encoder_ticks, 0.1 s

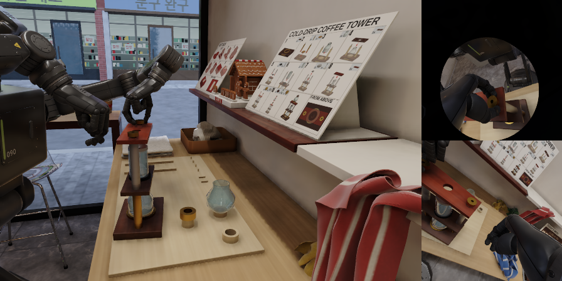R joints 139 51 -96 132 93 -81 72, 367 -139 1093, 0 0 -100, 98 17 0, 0, tips 14 62 114, 22 43 122, 5 36 117, -10 43 56, -22 41 51. L joints 110 34 -80 84 140 -109 -84, 402 135 1090, 0 0 -100, 87 50 0, 23, tips 17 -28 124, 24 -64 125, 6 -67 124, -10 -42 56, -22 -41 51. Torso joints 236. Base. Camera 642 -770 1281, 0 96 -27, 100 1 2
3624,2632,953,3551,3110,1132,2871,0,14,62,114,22,43,122,5,36,117,-10,43,56,-22,41,51,3294,2431,1135,2999,3638,805,1090,23,17,-28,124,24,-64,125,6,-67,124,-10,-42,56,-22,-41,51,236,0,0,2048

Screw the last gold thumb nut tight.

3624,2632,953,3551,3110,1131,2871,0,20,76,105,18,31,115,4,33,115,-10,43,56,-21,41,51,3297,2452,1135,3021,3634,844,1138,9,17,-29,124,24,-63,125,6,-66,124,-10,-41,56,-21,-41,52,236,0,0,2048
